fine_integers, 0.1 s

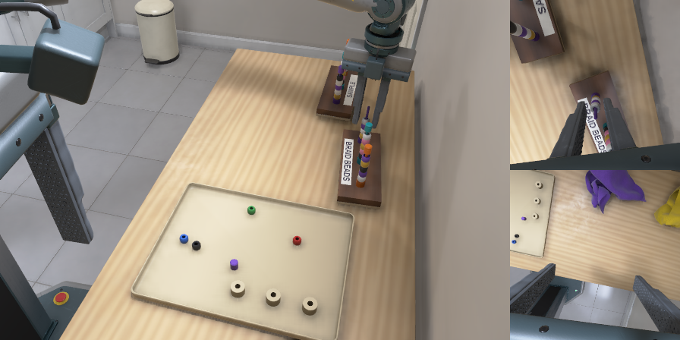R 479 -311 369, 0 0 -100, 0 -100 0, 128. L 759 363 87, 0 0 -100, 98 -21 0, 29. Base. Camera 669 -450 655, -13 72 -68, 98 18 0
47916,-31149,36903,31415,0,-31,12800,75943,36287,8731,-24463,-19683,46,2874,0,0,0

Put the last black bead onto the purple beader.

47922,-31152,36900,31418,0,-49,12800,75991,36267,10816,-24466,-19685,46,2874,-5,0,1
